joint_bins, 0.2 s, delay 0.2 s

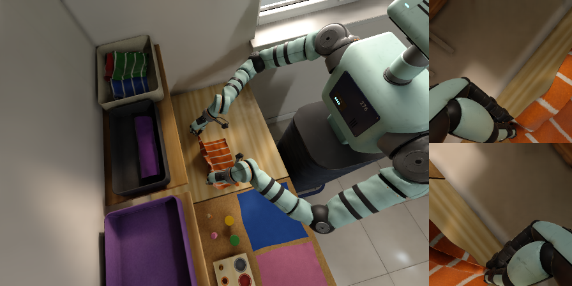R joints 46 39 -43 89 40 -66 65, 613 -174 140, 24 3 -97, 96 11 24, 0, tips 11 29 105, 18 40 105, 4 40 106. L joints 47 23 -45 87 31 -76 72, 594 61 129, 24 -3 -97, -96 13 -24, 0, tips 12 -31 105, 17 -43 106, 3 -42 106. Torso joints 300. Base. Camera 575 251 955, -4 -40 -92, -97 24 -7

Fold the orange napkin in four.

129 118 126 104 107 154 124 1 128 128 128 128 128 128 128 128 128 129 124 124 107 107 156 129 0 128 128 128 128 128 128 128 128 128 128 128 128 128
